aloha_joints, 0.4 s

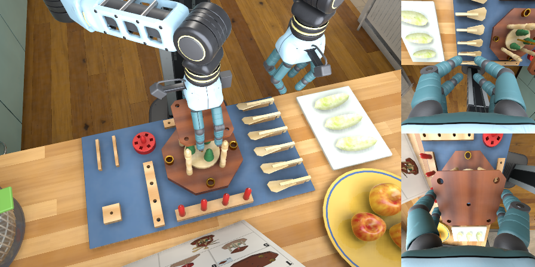R joints 94 1 -83 59 -91 98 47, 533 24 203, 0 -1 -100, -98 -17 0, 109, tips 18 -62 132, 19 64 131, -19 64 131, -19 -61 131. L joints 109 51 -98 103 -77 94 -28, 470 212 230, 0 -1 -100, 18 -98 1, 20, tips 19 18 131, 19 -18 131, -19 -17 131, -19 18 131. Torso joints 784. Base. Camera 886 -4 738, -51 4 -86, 8 100 0
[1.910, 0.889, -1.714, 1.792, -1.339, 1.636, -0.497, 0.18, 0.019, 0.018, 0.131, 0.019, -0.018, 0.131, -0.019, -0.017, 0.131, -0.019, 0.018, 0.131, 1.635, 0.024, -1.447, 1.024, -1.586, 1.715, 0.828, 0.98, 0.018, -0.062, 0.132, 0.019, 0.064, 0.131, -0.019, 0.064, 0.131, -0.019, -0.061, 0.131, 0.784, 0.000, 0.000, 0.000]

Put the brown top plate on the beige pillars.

[1.910, 0.889, -1.714, 1.792, -1.339, 1.636, -0.497, 0.18, 0.019, 0.018, 0.131, 0.019, -0.018, 0.131, -0.019, -0.018, 0.131, -0.019, 0.018, 0.131, 1.628, 0.016, -1.452, 1.012, -1.587, 1.714, 0.823, 0.84, 0.018, -0.053, 0.134, 0.019, 0.050, 0.135, -0.019, 0.049, 0.135, -0.019, -0.044, 0.134, 0.784, 0.000, 0.000, 0.000]
